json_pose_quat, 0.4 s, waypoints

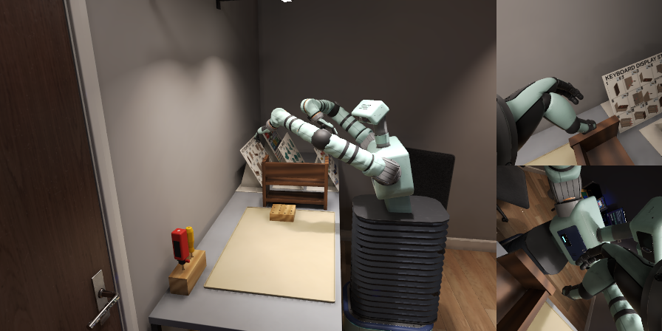R 344 -43 366, 0 33 -95, -100 -1 0, 46, tips 13 10 104, 17 68 105, 3 68 105. L 673 -34 365, 0 -51 -86, -100 -1 0, 45, tips 13 -11 104, 18 -68 106, 3 -68 105. Base. Camera 345 1796 821, 21 -93 -31, -98 -21 -4
{"right": {"position": [0.344, -0.043, 0.366], "rotation": [0.117, -0.700, 0.695, 0.117], "gripper": 0.046, "thumb": [0.013, 0.010, 0.104], "index": [0.017, 0.068, 0.105], "middle": [0.003, 0.068, 0.105]}, "left": {"position": [0.673, -0.034, 0.365], "rotation": [0.189, 0.685, -0.677, 0.189], "gripper": 0.045, "thumb": [0.013, -0.011, 0.104], "index": [0.018, -0.068, 0.106], "middle": [0.003, -0.068, 0.105]}, "base": [0.000, 0.000, 0.000]}

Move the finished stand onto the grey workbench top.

{"right": {"position": [0.345, -0.043, 0.367], "rotation": [0.116, -0.700, 0.695, 0.117], "middle": [0.003, 0.069, 0.105]}, "left": {"position": [0.674, -0.034, 0.366], "rotation": [0.189, 0.686, -0.677, 0.189], "gripper": 0.046, "thumb": [0.013, -0.010, 0.105], "index": [0.018, -0.068, 0.105], "middle": [0.004, -0.067, 0.105]}}
